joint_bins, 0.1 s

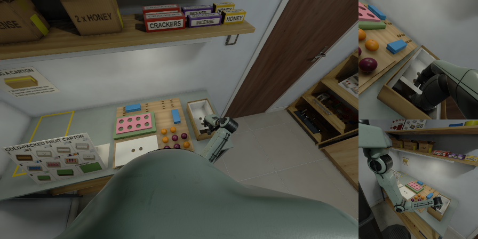R joints 51 9 105 29 -91 -48, 473 -305 97, -1 0 -100, 100 7 -1, 22, tips 19 36 149, 27 76 150, 5 77 150, -16 78 146. Torso joints 684. Base. Head -12 57. Camera 98 -14 871, 53 -11 -84, -20 -98 0

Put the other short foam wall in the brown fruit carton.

128 129 129 128 126 129 49 128 128 128 128 128 128 128 128 128 128 128 128 128 128 128 128 128 128
